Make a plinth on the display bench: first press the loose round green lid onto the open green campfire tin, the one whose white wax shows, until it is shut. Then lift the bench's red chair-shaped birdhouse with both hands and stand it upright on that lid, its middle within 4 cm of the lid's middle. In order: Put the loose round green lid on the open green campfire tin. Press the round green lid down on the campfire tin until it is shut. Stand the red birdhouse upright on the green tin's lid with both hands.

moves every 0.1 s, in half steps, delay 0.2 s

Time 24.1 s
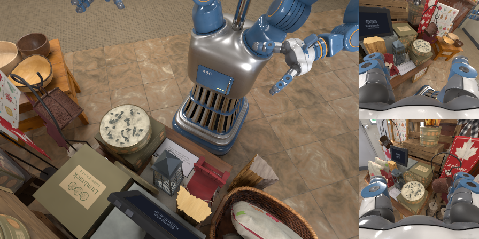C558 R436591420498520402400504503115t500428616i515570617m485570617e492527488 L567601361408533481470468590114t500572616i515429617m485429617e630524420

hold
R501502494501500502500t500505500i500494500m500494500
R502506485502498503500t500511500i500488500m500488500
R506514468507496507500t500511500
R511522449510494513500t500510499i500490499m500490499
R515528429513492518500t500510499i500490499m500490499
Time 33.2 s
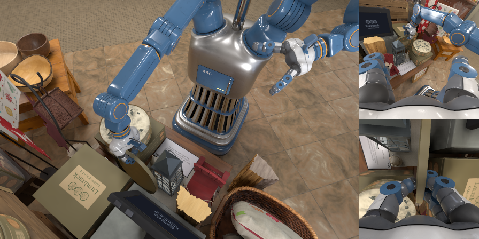C558 R462662317510597476442486420000t500487615i515507617m485507617e490606400 L567601361408533481470468590114t500572616i515429617m485429617e630524419

R496436509e493472504
R497442511503500498500e495474503
R498456508e500474500
R498474504e504478500
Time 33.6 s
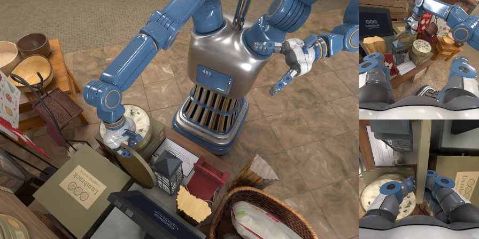C558 R461650319512597478442488419000t500487615i515507617m485507617e489599401 L567601361408533481470468590114t500572616i515429617m485429617e630524419

Re504486500
hold
hold
hold
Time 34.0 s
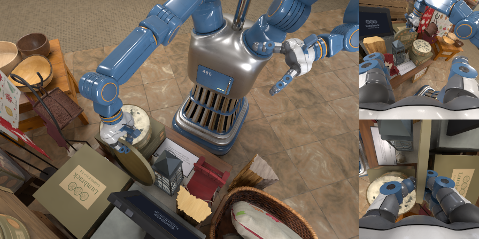C558 R461646319512597478442489419000t500487615i515507617m485507617e489597401 L567601361408533481470468590114t500572616i515429617m485429617e630524420

R497488502499500498500
R490474506498502497500
R480452513495504496500e496454505
R470434521494508494500e504424510
R467418530492512491500
R464414537491514489500
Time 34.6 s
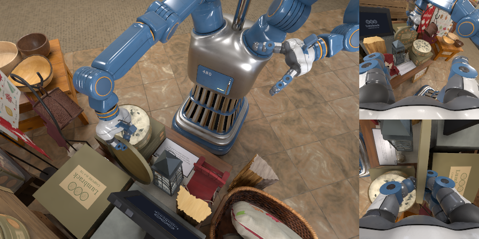C558 R457639321514596475440488421000t500487615i515507617m485507617e489588402 L567601360408533481470468590114t500572616i515429617m485429617e631525420

R472434546493518481500
R483456555493522474500
R492480559494522471500
R499492559495522470500
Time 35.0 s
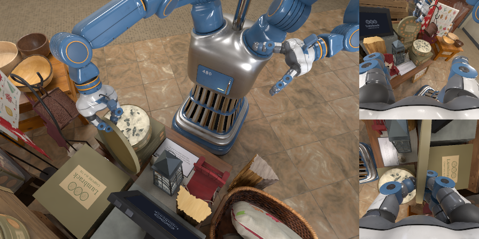C558 R451624330521592468429492430000t500487615i515507617m485507617e488569409 L567601361408533481470468590114t500572616i515429617m485429617e630524419

R502502560495522470500
R505506561494520468500
R507508561496520467500
R506508560496522467500
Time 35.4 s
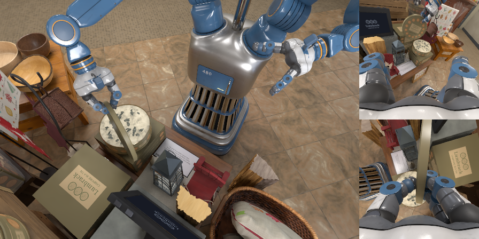C558 R450623343535584459418506443000t500487615i515507617m485507617e485557418 L567601360408533481470468590114t500572616i515429617m485429617e630524419

R507510557495522470500
R505512553495520470500
R505516546496520467500t500517487i501490494m499491495e479496523
R501518539496520467500e478504518
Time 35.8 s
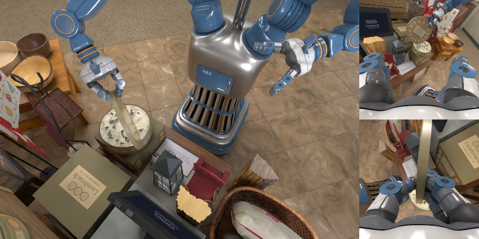C558 R452625356546573450414525456000t500487615i515507617m485507617e481552426 L567601361408533481470468590114t500572616i515429617m485429617e630524419

R501520532494522468500
R500520531494522468500
R501520528494520468500
R501522525495520470500
